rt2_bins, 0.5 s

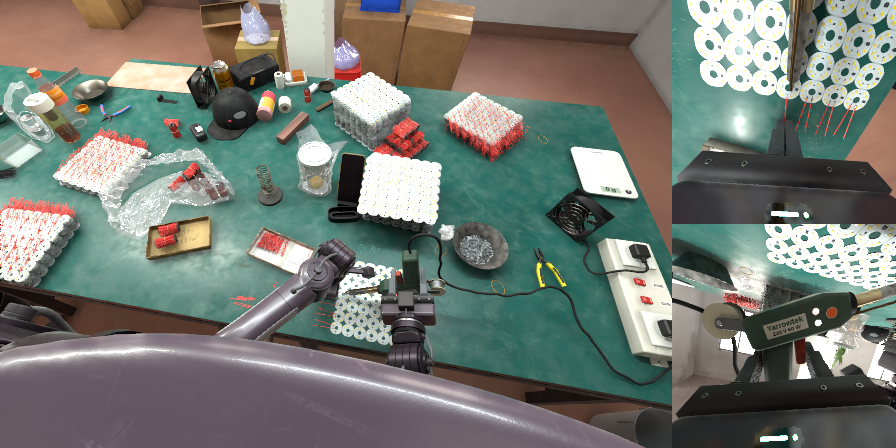R 430 -95 892, 97 4 -23, -11 95 -30, 54. L 394 104 772, -1 16 -99, -100 -9 0, 0. Base. Head 12 58. Camera 121 14 1567, 52 11 -85, 21 -98 0

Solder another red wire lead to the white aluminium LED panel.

0 128 133 125 128 128 128 151 125 128 126 129 127 126 255 128 128 128 128 128
